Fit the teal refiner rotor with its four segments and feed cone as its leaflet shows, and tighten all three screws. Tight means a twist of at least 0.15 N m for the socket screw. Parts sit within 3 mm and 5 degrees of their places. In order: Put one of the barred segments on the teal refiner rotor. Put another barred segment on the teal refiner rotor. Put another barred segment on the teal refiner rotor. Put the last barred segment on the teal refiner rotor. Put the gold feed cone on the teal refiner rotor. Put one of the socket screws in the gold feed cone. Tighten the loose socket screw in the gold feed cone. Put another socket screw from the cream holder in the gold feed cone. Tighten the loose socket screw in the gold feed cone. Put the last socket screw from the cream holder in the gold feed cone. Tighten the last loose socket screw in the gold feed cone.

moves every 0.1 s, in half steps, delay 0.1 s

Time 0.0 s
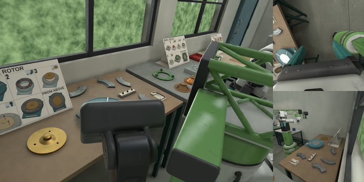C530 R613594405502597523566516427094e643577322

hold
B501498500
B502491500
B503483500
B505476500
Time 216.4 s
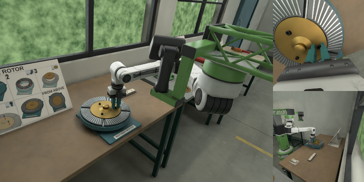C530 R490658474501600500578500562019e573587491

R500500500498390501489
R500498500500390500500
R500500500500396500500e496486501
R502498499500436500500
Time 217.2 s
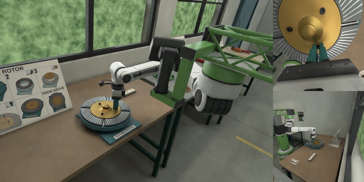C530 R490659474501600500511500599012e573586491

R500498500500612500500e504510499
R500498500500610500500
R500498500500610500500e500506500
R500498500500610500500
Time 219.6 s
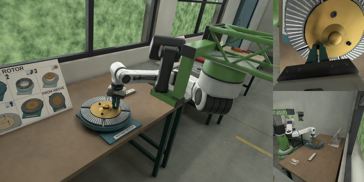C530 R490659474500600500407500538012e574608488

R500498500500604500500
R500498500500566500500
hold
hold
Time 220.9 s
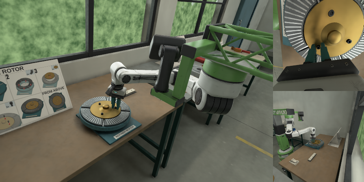C530 R490659474500600501400500505019e575605489

R500498500500392500500
R500498500500392500500e501478504
R500498500500392500500
R500498500500392500500e501476504
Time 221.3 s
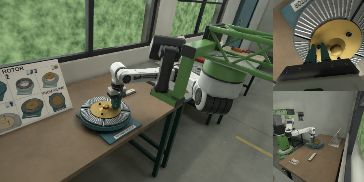C530 R490658475500600501428500431019e575600490

R499500498500390500500
R500498500500390500500
R502498499499392498500e499480503
R502498499500392500500
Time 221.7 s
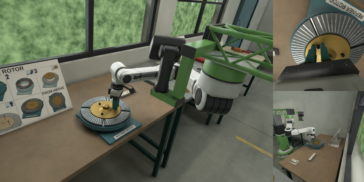C530 R490658474500600500502500400019e575596490

R499498498500392500500
R500500500500392500500e497482502
R500498500500392500500
R500498500500392500500
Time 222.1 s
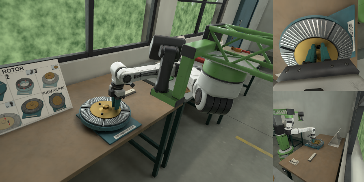C530 R490658474500600500574500433019e574592491

R500500500500392500500e498484501
R501500502500392500500
R500498500500392500500
R502498499500392500481e498484501
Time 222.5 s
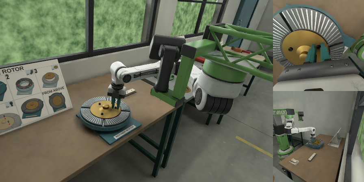C530 R490658474500600499600500507019e574590491

R502498499500392500500
R500498500500398500500
R500500500500436500500
R500500500500486500500
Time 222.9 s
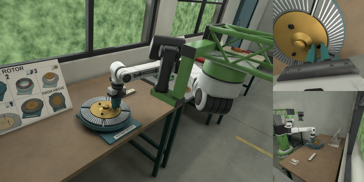C530 R490658474501600500573500568013e573588491

R500500500500542500500e503496501
R500500500500588500500
R500500500500608500500
R500500500500610500500e504516499
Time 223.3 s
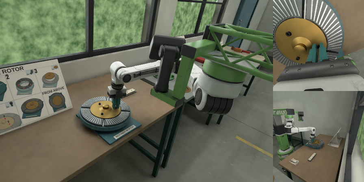C530 R490658474500600499598500522012e574589491

R500500500500610500500
R500500500500612500500e504514499
R500500500500612500500
R500500500500610500500e502512499
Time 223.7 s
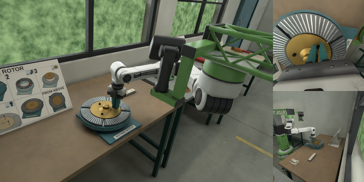C530 R490658474500600499582500442012e574592491

R500500500500610500500
R500500500500610500500e502512499
R500500500500610500500
R500500500500604500500
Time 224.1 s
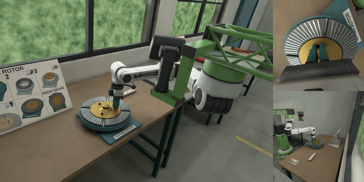C530 R490658474499600500513500401012e575595491

R500500500500566500500
hold
hold
R502500499500500500500
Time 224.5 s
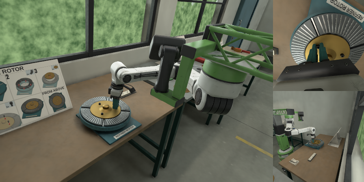C530 R490658474499600500484500401012e575597490

hold
R502500499500500500515
R500500500500500500505
hold
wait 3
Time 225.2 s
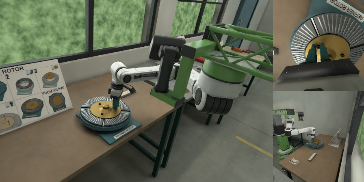C530 R490658474499600500483500401017e575597490

R502498499500496500500
R502498499500470500500
R500498500500444500500e497482502
R500500500500434500500
R500500500500436500500
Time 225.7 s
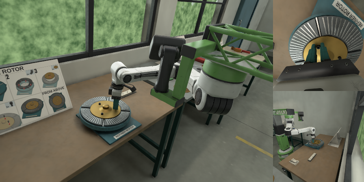C530 R490658474499600500511500401017e575595491

R500500500500460500500
hold
hold
R500498500500500500483
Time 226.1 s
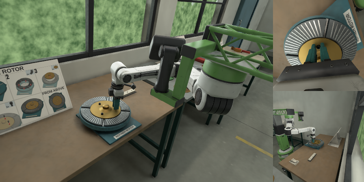C530 R490658474499600500535500406017e575594491

hold
hold
hold
hold
hold
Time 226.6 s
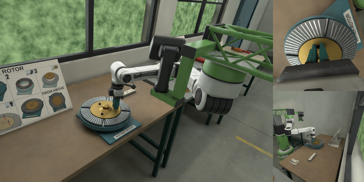C530 R490658474499600500535500406011e575594491

hold
hold
R500500500500542500500
R500500500500586500500e499510498
R500500500500600500500
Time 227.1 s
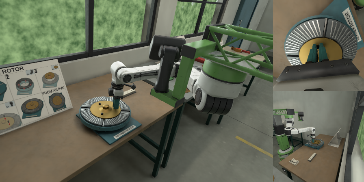C530 R490658474499600500514500401010e575596490

R500500500500600500500
R500500500500602500500e501518497
R500500500500602500500
R500500500500602500500e501516497
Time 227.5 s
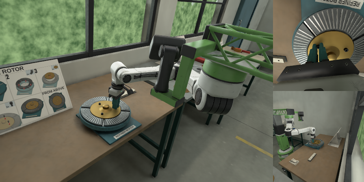C530 R490658474500600500442500419010e575600490

R502500499500602500500
R502500499500604500500e499520496
R500500500500478500500
hold
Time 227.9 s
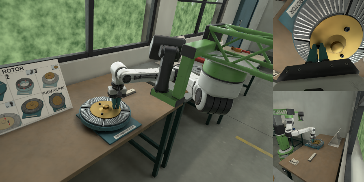C530 R490658474500600500404500472012e575602489

hold
hold
hold
R500498500500502500514
R500498500500502500508
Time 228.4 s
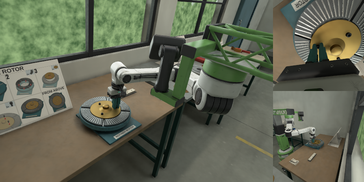C530 R490658474500600500416500446011e575601490

hold
hold
R500500500
hold
